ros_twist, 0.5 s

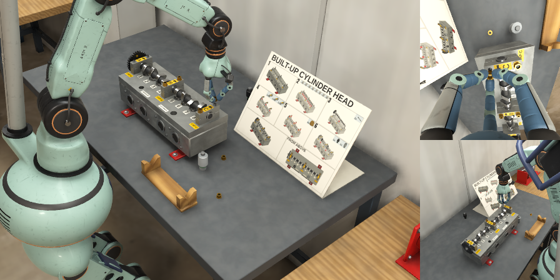R 424 -104 1025, 1 0 -100, -75 66 -1, 8, tips 0 -12 146, 11 6 147, -11 6 147. Base. Camera -476 -1208 1988, 49 61 -62, 79 -62 1

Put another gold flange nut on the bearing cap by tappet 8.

twist: {linear: {x: -0.001, y: -0.001, z: -0.030}, angular: {x: 0.00, y: 0.00, z: 0.00}}
gripper: {position: 0.000}
thumb: {thumb_x: 0.000, thumb_y: 0.000, thumb_z: 0.000}
index: {index_x: 0.000, index_y: 0.000, index_z: 0.000}
middle: {middle_x: -0.003, middle_y: -0.001, middle_z: 0.001}
cmd_vel: {linear: {x: 0.000, y: 0.000}, angular: {z: 0.000}}
